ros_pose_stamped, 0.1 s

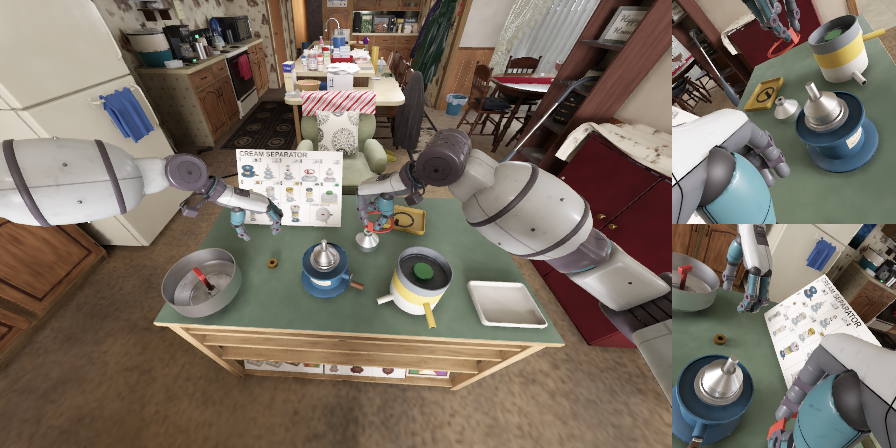R 630 -95 1031, 0 0 -100, 64 77 0, 3, tips 21 40 153, 24 72 155, 9 55 79. L 655 229 963, 0 0 -100, -38 92 0, 60, tips 21 -18 153, 30 -98 154, 6 -98 155. Base. Head 0 45. Camera 191 0 1459, 71 0 -71, 0 -100 0
right_pose: {position: {x: 0.6304, y: -0.0953, z: 1.0308}, orientation: {x: 0.339, y: 0.941, z: 0.000, w: 0.002}}
right_gripper: {position: 0.0026}
right_thumb: {thumb_x: 0.0210, thumb_y: 0.0402, thumb_z: 0.1529}
right_index: {index_x: 0.0241, index_y: 0.0717, index_z: 0.1548}
right_middle: {middle_x: 0.0090, middle_y: 0.0548, middle_z: 0.0791}
left_pose: {position: {x: 0.6546, y: 0.2285, z: 0.9631}, orientation: {x: 0.194, y: -0.981, z: 0.000, w: 0.000}}
left_gripper: {position: 0.0601}
left_thumb: {thumb_x: 0.0212, thumb_y: -0.0175, thumb_z: 0.1530}
left_index: {index_x: 0.0297, index_y: -0.0978, index_z: 0.1544}
left_middle: {middle_x: 0.0061, middle_y: -0.0982, middle_z: 0.1546}
base: {forward: 0.0000, left: 0.0000, turn_left: 0.000}
head: {pan: 0.002, tilt: 0.784}

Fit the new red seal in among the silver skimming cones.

right_pose: {position: {x: 0.6147, y: -0.0548, z: 1.0336}, orientation: {x: 0.291, y: 0.957, z: 0.004, w: 0.000}}
right_gripper: {position: 0.0000}
right_thumb: {thumb_x: 0.0222, thumb_y: 0.0485, thumb_z: 0.1510}
right_index: {index_x: 0.0249, index_y: 0.0642, index_z: 0.1519}
right_middle: {middle_x: 0.0090, middle_y: 0.0548, middle_z: 0.0790}
left_pose: {position: {x: 0.6544, y: 0.2284, z: 0.9632}, orientation: {x: 0.194, y: -0.981, z: 0.001, w: 0.000}}
left_thumb: {thumb_x: 0.0212, thumb_y: -0.0177, thumb_z: 0.1530}
left_index: {index_x: 0.0297, index_y: -0.0979, index_z: 0.1544}
left_middle: {middle_x: 0.0062, middle_y: -0.0988, middle_z: 0.1545}
